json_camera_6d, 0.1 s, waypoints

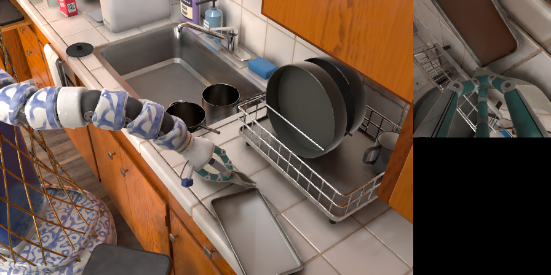R 56 97 1200, 70 52 49, -45 -21 87, 1, tips 0 -5 146, 7 2 146, -10 8 147. Camera 964, 0 -74 -67
{"arm": {"position": [0.056, 0.097, 1.200], "rotation": [-0.558, 0.825, -0.086, -0.447, -0.211, 0.869], "gripper": 0.001, "thumb": [0.000, -0.005, 0.146], "index": [0.007, 0.002, 0.146], "middle": [-0.010, 0.008, 0.147]}}

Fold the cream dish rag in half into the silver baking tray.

{"arm": {"position": [0.077, 0.139, 1.162], "rotation": [-0.561, 0.823, -0.087, -0.449, -0.215, 0.867], "gripper": 0.023, "thumb": [0.000, 0.016, 0.132], "index": [-0.019, -0.012, 0.126], "middle": [0.017, -0.009, 0.126]}}
